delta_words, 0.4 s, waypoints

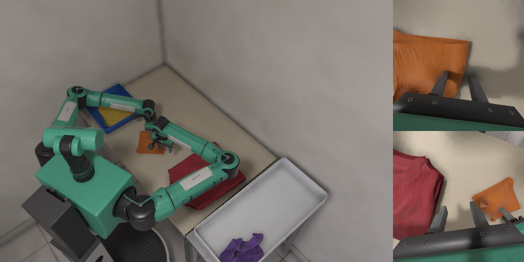R -165 1393 968, 2 100 6, -91 -1 41, 49. L -266 1530 1184, 0 100 -4, 9 4 100, 45. Base. Camera 1543, 0 79 61, 100 0 0

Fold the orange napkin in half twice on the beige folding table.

R left 18 down 18 away 24 tipaway 6 ccw 16 tipright 2 L left 1 down 6 tipaway 0 close 1 B500500500
